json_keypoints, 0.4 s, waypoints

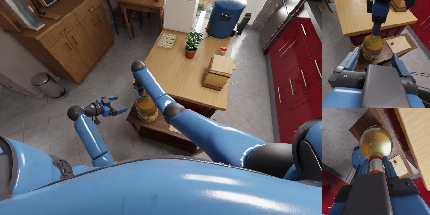R 590 95 1055, 0 0 -100, 69 -72 0, 43. L 470 224 1124, 53 -63 -57, -77 -64 0, 94. Camera 96 -3 1752, 47 -2 -88, -4 -100 0
{"right": {"points": [590.7, 95.3, 1175.0, 568.7, 118.0, 1055.0, 612.2, 72.8, 1054.9]}, "left": {"points": [406.3, 298.9, 1192.9, 426.0, 187.1, 1124.0, 513.2, 260.4, 1124.1]}}

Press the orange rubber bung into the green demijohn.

{"right": {"points": [590.9, 95.2, 1174.6, 556.1, 131.3, 1054.7, 625.3, 59.5, 1054.5]}, "left": {"points": [405.7, 298.7, 1192.8, 425.4, 186.8, 1123.9, 512.7, 260.1, 1124.0]}}
